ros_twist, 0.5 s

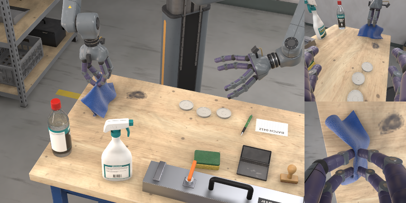R 210 -617 1007, 7 7 -99, 72 69 10, 1, tips 22 -7 175, 22 13 175, -22 10 176, -22 -10 175. L 521 -219 1098, -35 -87 -36, -93 37 0, 151, tips 22 88 176, 22 -88 176, -22 -88 176, -22 88 176. Camera 1713 -1195 2252, -67 37 -65, 47 88 2

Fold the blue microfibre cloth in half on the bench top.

right_twist: {linear: {x: 0.014, y: 0.010, z: 0.025}, angular: {x: -0.07, y: 0.07, z: 0.00}}
right_gripper: {position: 0.000}
right_thumb: {thumb_x: 0.000, thumb_y: 0.000, thumb_z: 0.000}
right_index: {index_x: 0.000, index_y: 0.000, index_z: 0.000}
right_middle: {middle_x: 0.000, middle_y: 0.000, middle_z: 0.000}
right_ring: {ring_x: 0.000, ring_y: 0.000, ring_z: 0.000}
left_twist: {linear: {x: 0.000, y: 0.000, z: 0.000}, angular: {x: 0.00, y: 0.00, z: 0.00}}
left_gripper: {position: 0.151}
left_thumb: {thumb_x: 0.000, thumb_y: 0.000, thumb_z: 0.000}
left_index: {index_x: 0.000, index_y: 0.000, index_z: 0.000}
left_middle: {middle_x: 0.000, middle_y: 0.000, middle_z: 0.000}
left_ring: {ring_x: 0.000, ring_y: 0.000, ring_z: 0.000}
